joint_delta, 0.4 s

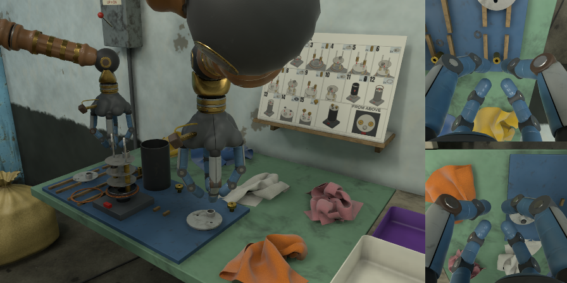R joints 76 61 -116 114 52 -81 2, 510 -325 170, 0 0 -100, 71 71 0, 30, tips 0 -25 179, 24 0 179, -1 25 179, -25 0 179. L joints 46 57 -102 79 59 -74 -3, 684 244 104, -1 0 -100, -72 69 0, 29, tips 0 24 178, 24 0 178, 0 -24 178, -24 0 178. Torso joints 621. Base. Camera -64 -776 540, 74 58 -33, 61 -79 0

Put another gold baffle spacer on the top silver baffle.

Rt500500500i500500500m500501500r500500500 L494488496477489518483501t500500500i500500500m500500500r500500500 B500500500
